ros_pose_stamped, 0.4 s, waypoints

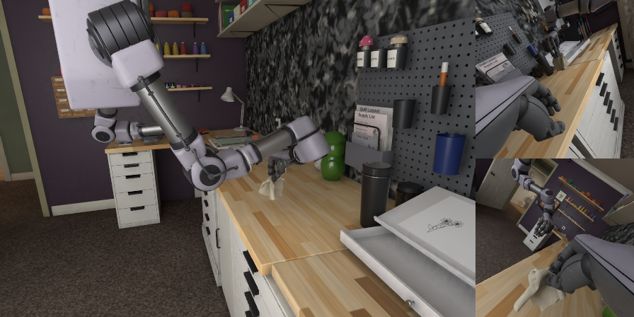R 478 -40 176, -4 43 -90, -12 89 43, 0, tips 15 37 125, 21 50 126, 5 50 125, -12 41 59, -27 39 53. L 344 251 131, 7 -28 -96, -65 71 -26, 19, tips 15 -30 124, 22 -63 125, 5 -64 125, -11 -40 66, -27 -38 60. Base. Camera 12 -865 495, 37 89 -26, 92 -39 -4
right_pose: {position: {x: 0.4782, y: -0.0402, z: 0.1763}, orientation: {x: 0.065, y: -0.973, z: -0.220, w: 0.007}}
right_gripper: {position: 0.0000}
right_thumb: {thumb_x: 0.0149, thumb_y: 0.0369, thumb_z: 0.1252}
right_index: {index_x: 0.0207, index_y: 0.0504, index_z: 0.1256}
right_middle: {middle_x: 0.0050, middle_y: 0.0495, middle_z: 0.1248}
right_ring: {ring_x: -0.0116, ring_y: 0.0415, ring_z: 0.0590}
right_little: {little_x: -0.0274, little_y: 0.0387, little_z: 0.0533}
left_pose: {position: {x: 0.3436, y: 0.2508, z: 0.1305}, orientation: {x: 0.349, y: -0.926, z: 0.145, w: 0.015}}
left_gripper: {position: 0.0188}
left_thumb: {thumb_x: 0.0154, thumb_y: -0.0298, thumb_z: 0.1245}
left_index: {index_x: 0.0219, index_y: -0.0635, index_z: 0.1252}
left_middle: {middle_x: 0.0050, middle_y: -0.0637, middle_z: 0.1252}
left_ring: {ring_x: -0.0113, ring_y: -0.0403, ring_z: 0.0663}
left_little: {little_x: -0.0270, little_y: -0.0376, little_z: 0.0595}
base: {forward: 0.0000, left: 0.0000, turn_left: 0.000}

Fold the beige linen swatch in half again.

right_pose: {position: {x: 0.4771, y: -0.0418, z: 0.1800}, orientation: {x: 0.069, y: -0.972, z: -0.223, w: 0.010}}
right_thumb: {thumb_x: 0.0159, thumb_y: 0.0462, thumb_z: 0.1226}
right_index: {index_x: 0.0206, index_y: 0.0444, index_z: 0.1234}
right_middle: {middle_x: 0.0050, middle_y: 0.0472, middle_z: 0.1236}
right_ring: {ring_x: -0.0114, ring_y: 0.0412, ring_z: 0.0590}
right_little: {little_x: -0.0272, little_y: 0.0389, little_z: 0.0540}
left_pose: {position: {x: 0.3407, y: 0.2511, z: 0.1315}, orientation: {x: 0.348, y: -0.926, z: 0.146, w: 0.016}}
left_gripper: {position: 0.0186}
left_thumb: {thumb_x: 0.0151, thumb_y: -0.0293, thumb_z: 0.1249}
left_index: {index_x: 0.0219, index_y: -0.0636, index_z: 0.1245}
left_middle: {middle_x: 0.0050, middle_y: -0.0638, middle_z: 0.1256}
left_ring: {ring_x: -0.0113, ring_y: -0.0403, ring_z: 0.0664}
left_little: {little_x: -0.0275, little_y: -0.0372, little_z: 0.0592}
base: {forward: -0.0002, left: 0.0000, turn_left: 0.000}
